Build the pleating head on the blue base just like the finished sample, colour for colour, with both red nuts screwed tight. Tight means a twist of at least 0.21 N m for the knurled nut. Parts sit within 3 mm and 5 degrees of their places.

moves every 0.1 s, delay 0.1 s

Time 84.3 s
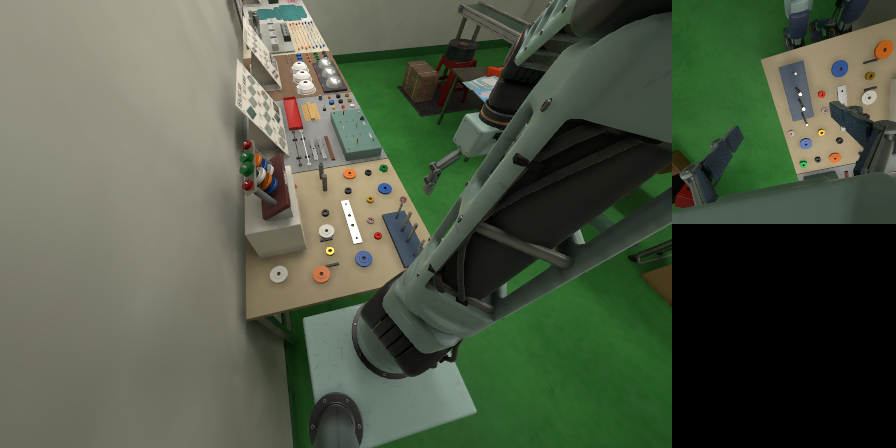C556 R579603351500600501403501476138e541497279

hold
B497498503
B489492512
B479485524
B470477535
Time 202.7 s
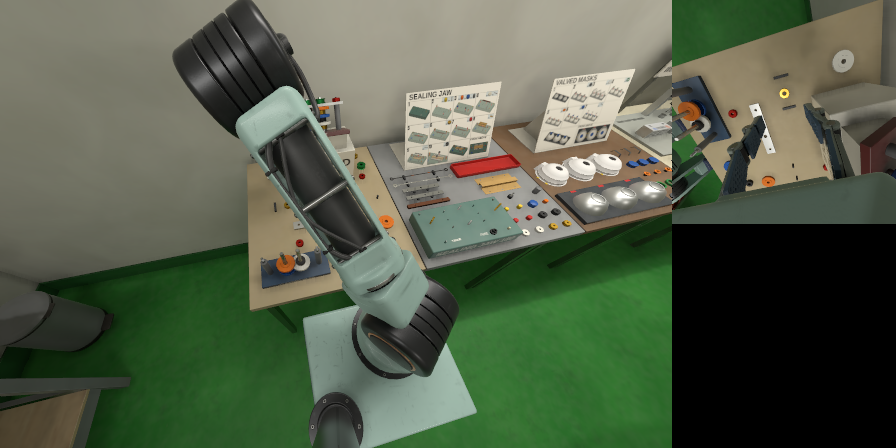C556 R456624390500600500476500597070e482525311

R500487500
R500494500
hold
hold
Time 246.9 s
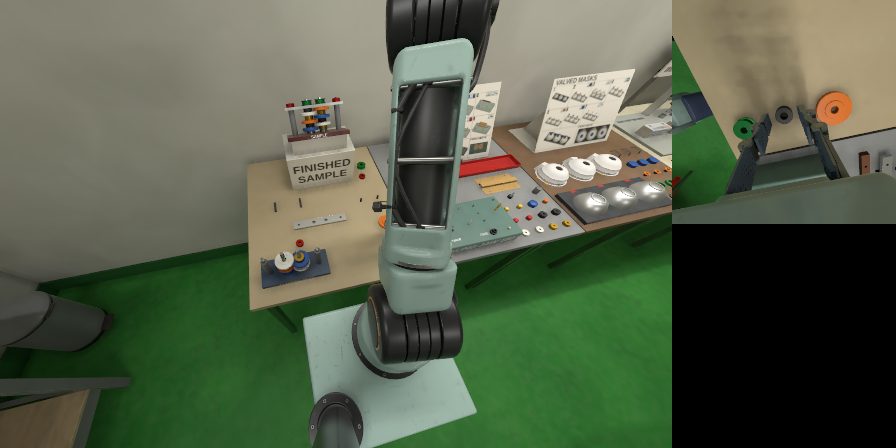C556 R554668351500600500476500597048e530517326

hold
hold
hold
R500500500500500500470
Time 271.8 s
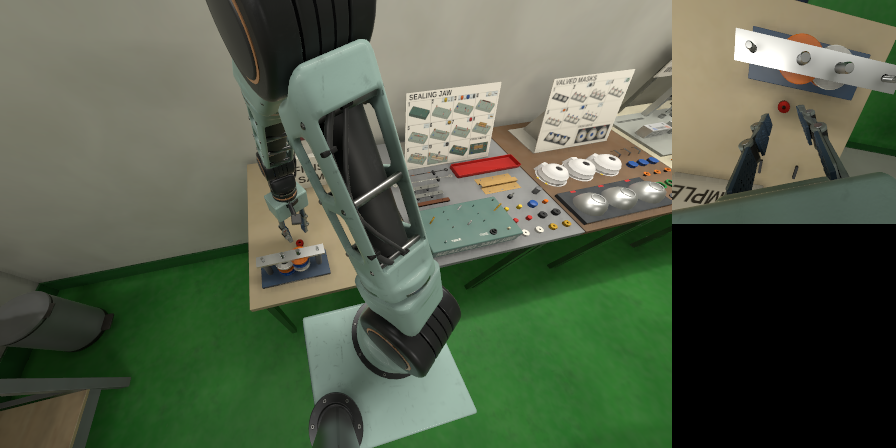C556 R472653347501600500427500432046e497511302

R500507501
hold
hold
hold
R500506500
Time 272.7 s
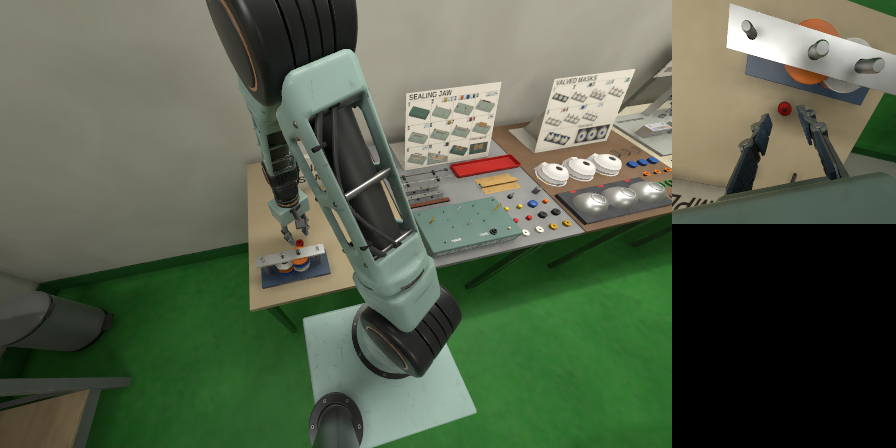C556 R471661348500600500428500431046e494515309

R500516500
R500511500501500500500
R500507500
R500504500
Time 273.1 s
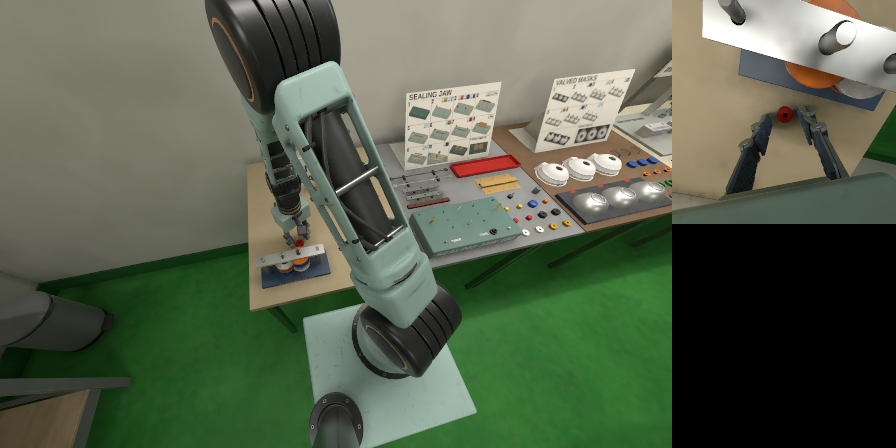C556 R471668348500600500428500431046e491520313

hold
hold
hold
R500500500500500500470
hold
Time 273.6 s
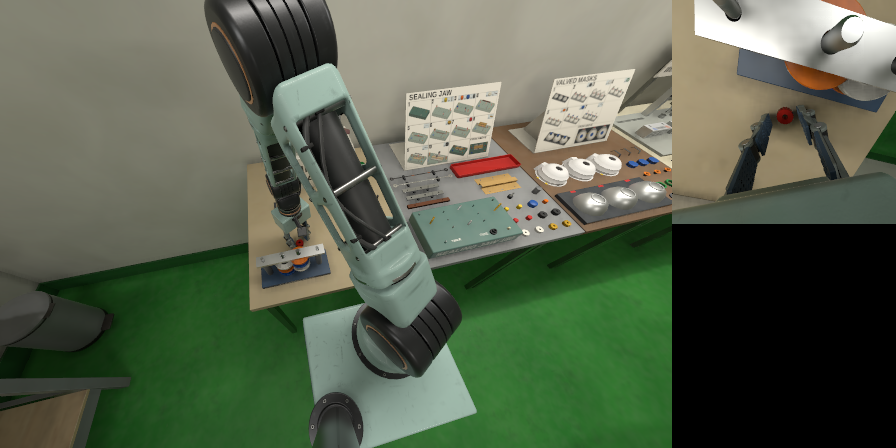C556 R471669348500600500428501431046e491520313

hold
hold
hold
hold
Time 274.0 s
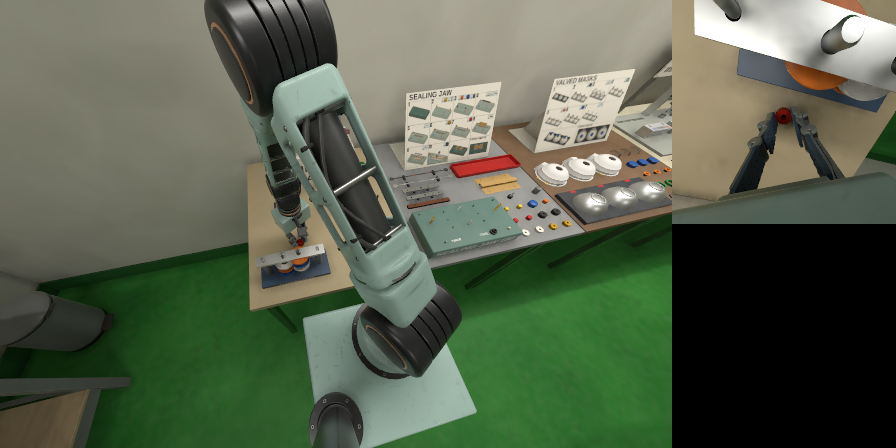C556 R471669348500600500428501431026e490520313

hold
hold
R500495500
R500488499
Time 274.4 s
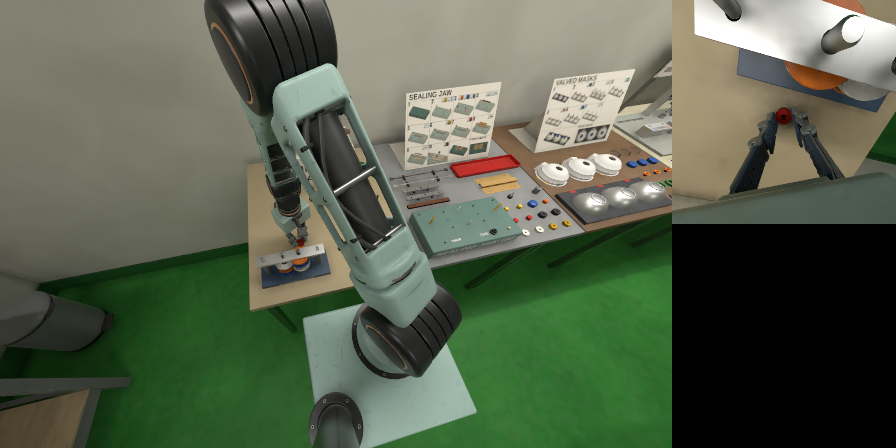C556 R471669348500600500428501431026e490520313

R498479496500495500500
R495472493500487500500
R493469489499477500500
R491471487499467500500e514484481
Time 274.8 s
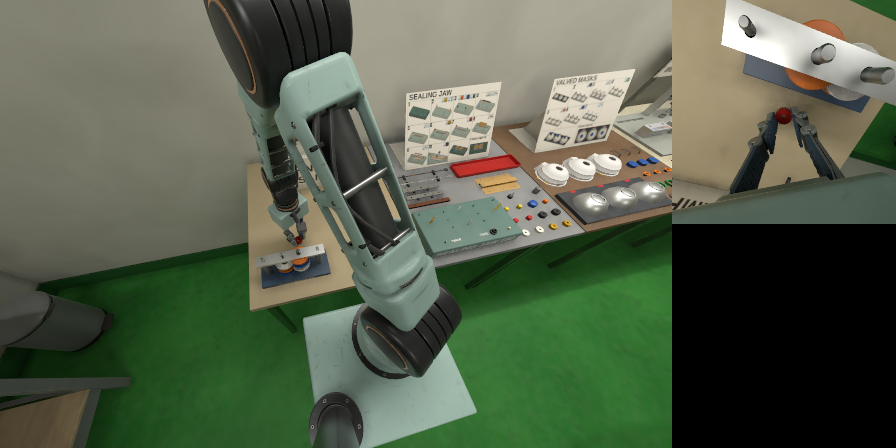C556 R470660346500600501435501424026e494515308

R491473487500461500500
R490475486500460500500
R490476486499460500500
R490476485499460500500
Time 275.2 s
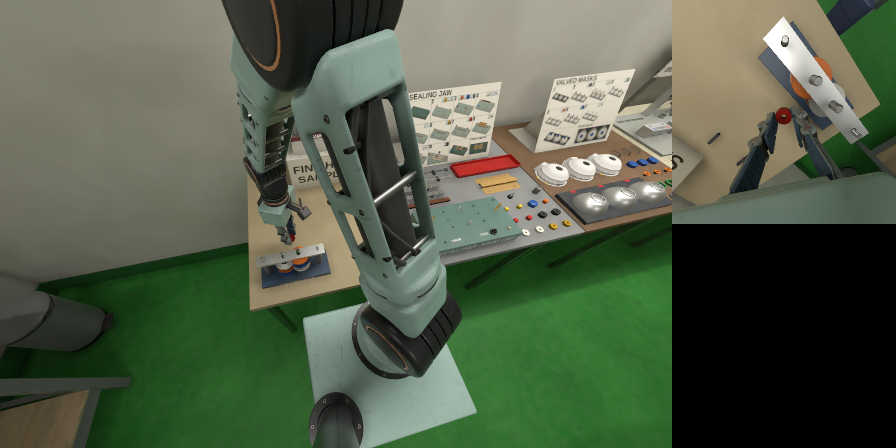C556 R466648340500600501486501401026e502508300

R489478485499461500500
R489481484500464500500
R488484483500464500500
R488486481499464500500
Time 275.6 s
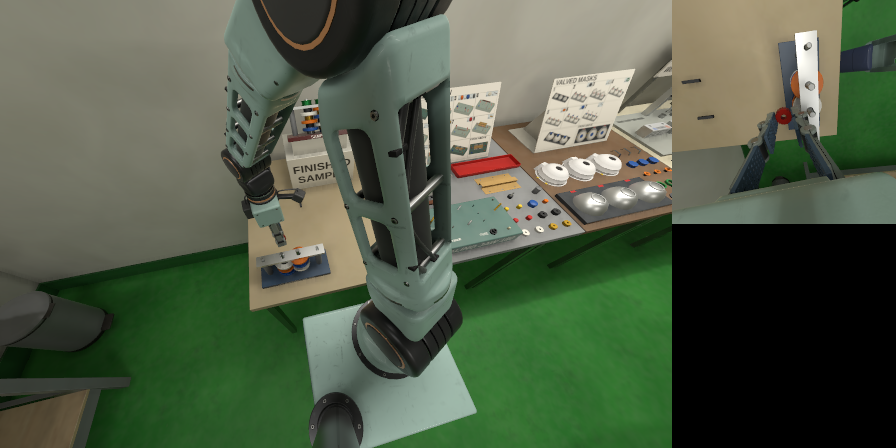C556 R462638333500600501543501410026e508503294

R486489480499463500500
R484494477499461500500
R483498475499464500500
R483502475500473500500
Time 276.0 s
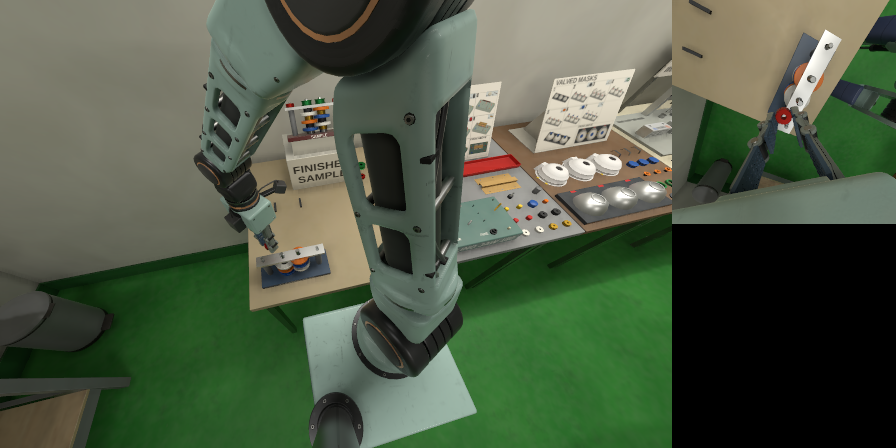C556 R456633324500600500586500448026e510502291

R486505480500484501500
R492507488499494501500
R497506495
R499503499
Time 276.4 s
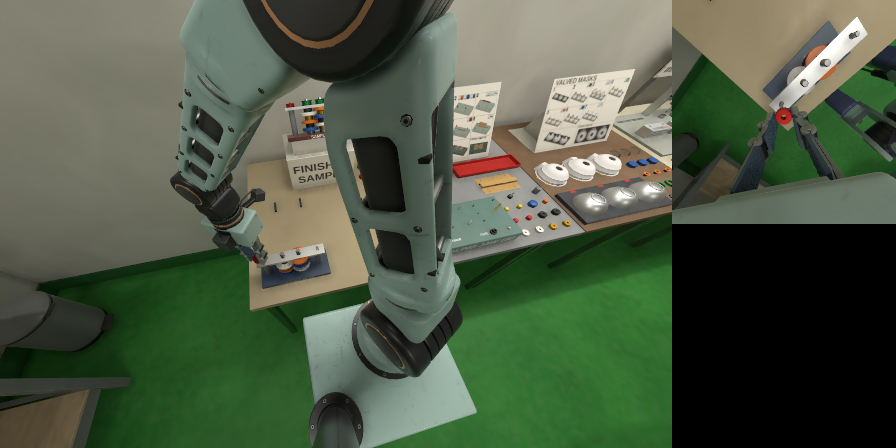C556 R450635315500600500596500474026e507503291

R500501500500500500500
hold
hold
hold
R501501506
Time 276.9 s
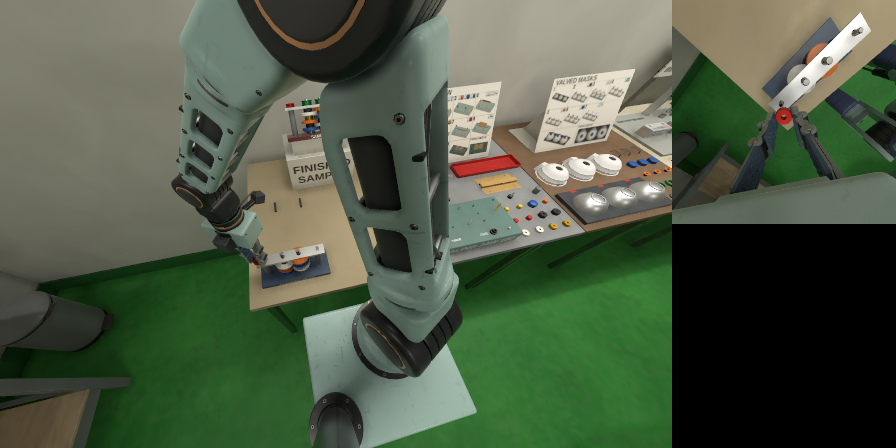C556 R450636315500600500596500474026e507503292

R502502511
R501504510
R500505505
R500506501
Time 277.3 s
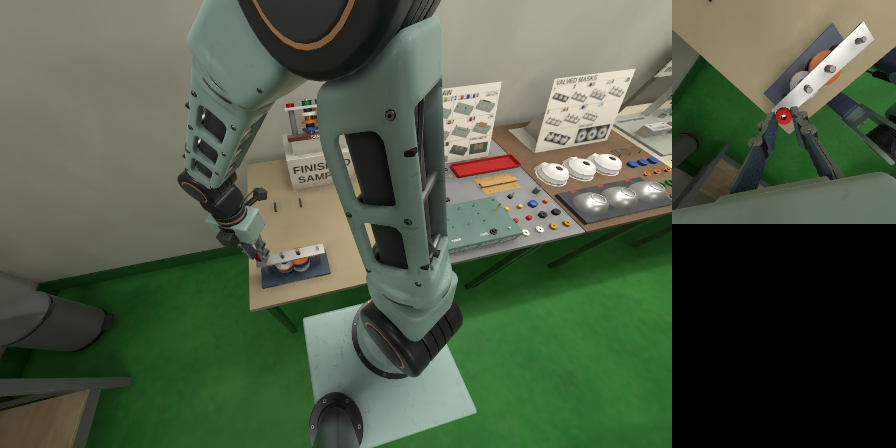C556 R450637319500600500596500474026e506504293

R500507500
R500508500
R500508500
R500505500
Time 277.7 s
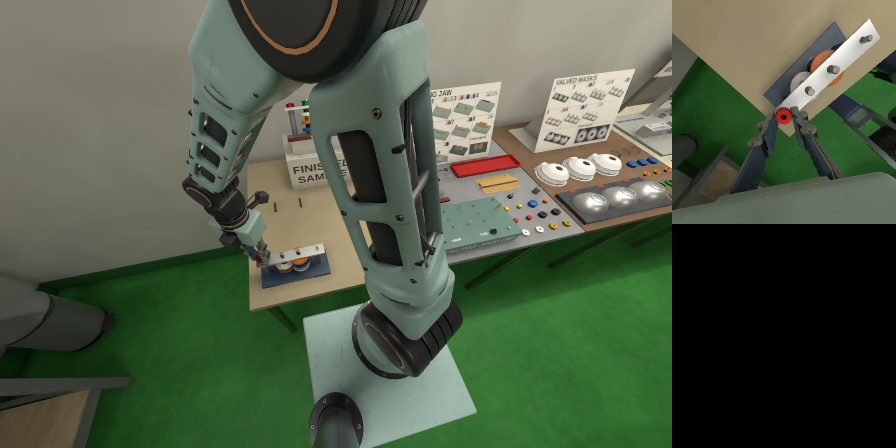C556 R450640319500600500596500474026e505505295

hold
hold
hold
R499499500501508500500
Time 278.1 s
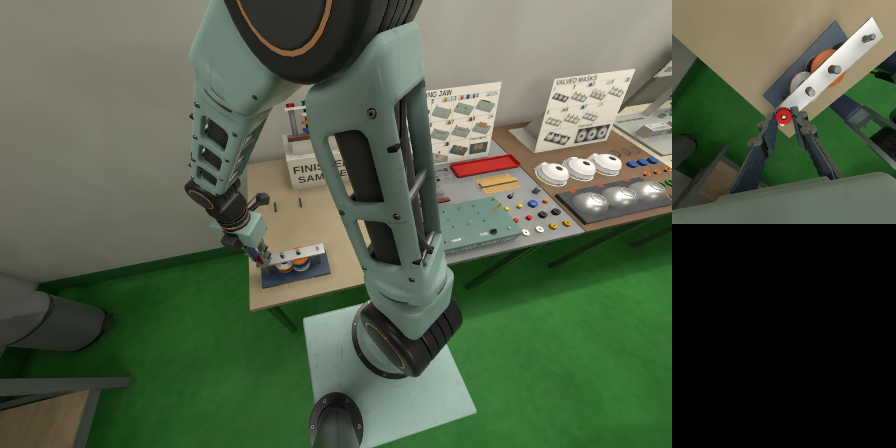C556 R450641319500600500596500474026e504505296

R499499500501518500500
R499499500500533500500
R499499500500546500500
R499499500501552500500e492499488
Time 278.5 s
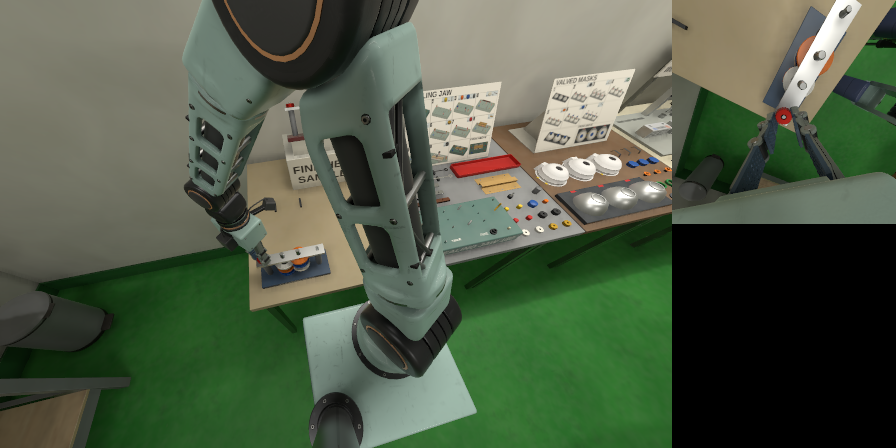C556 R450641319500600500579500439026e503505294

R499499500501553500500
R499499500501554500500
R500499500501553500500
R499499499501554500500
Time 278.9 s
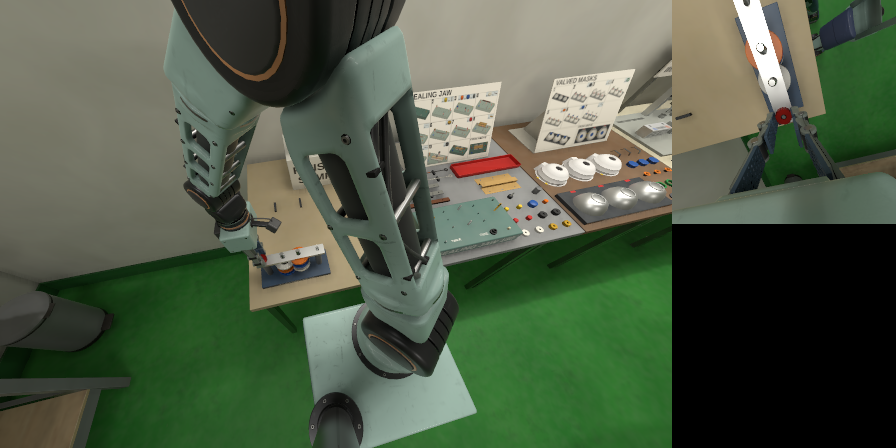C556 R450642319500600500511500401026e500505290

R499499499501554500500
R499499499500554500500
R499500499500554500500
R499500499501554499500
